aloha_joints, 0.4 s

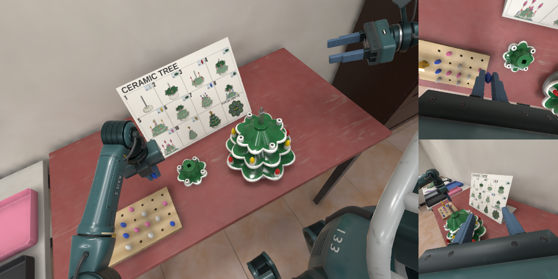R joints 113 82 -90 111 -46 40 -32, 484 -246 1111, 59 76 -26, 79 -61 0, 56. L joints 108 56 -94 87 -80 101 32, 492 336 944, 0 0 -100, 0 -100 0, 14. Torso joints 259. Base. Camera 128 231 1518, 56 -13 -82, -43 -89 -15
[1.885, 0.975, -1.648, 1.523, -1.403, 1.760, 0.559, 0.13, 1.971, 1.425, -1.574, 1.931, -0.798, 0.706, -0.558, 0.51, 0.259, 0.000, 0.000, 0.000]

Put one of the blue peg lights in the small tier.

[1.957, 0.749, -1.627, 1.452, -1.311, 1.808, 0.728, 0.09, 1.972, 1.425, -1.573, 1.930, -0.798, 0.707, -0.558, 0.51, 0.259, 0.000, 0.000, 0.000]
